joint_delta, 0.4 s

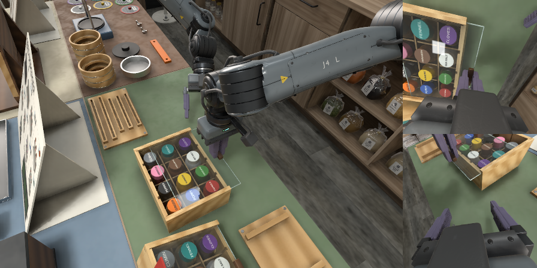R joints -14 32 -82 89 54 -14 27, 182 -95 848, 72 25 -64, 33 -94 0, 94. L joints 33 8 -74 74 -71 -54 4, 326 -14 883, 0 0 -100, -73 68 0, 12. Torso joints 653. Base. Camera 711 61 1415, -61 -19 -77, -31 95 1

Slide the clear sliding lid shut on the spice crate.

L507487502481504504493496 B500500500
